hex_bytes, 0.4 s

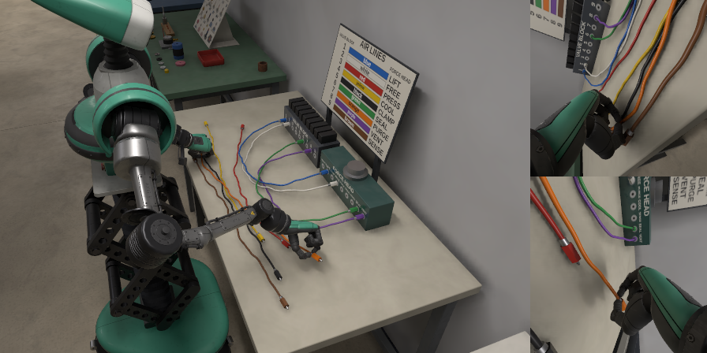R 136 934 840, 43 76 -49, 75 0 66, 0, tips 18 35 107, 19 55 108, 7 45 64, -10 42 58, -22 41 52. L -251 976 1397, -13 87 47, -96 1 -28, 0, tips 16 -36 106, 19 -51 108, 6 -45 63, -10 -43 56, -22 -42 51. Base. Camera 982, 0 61 79, 100 0 0

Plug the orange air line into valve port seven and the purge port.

800800800800800800FF58008008008008008008008008008008008008008008007EF7F77E1800800800FFF800800800800800800800800800800800800800800800800800800
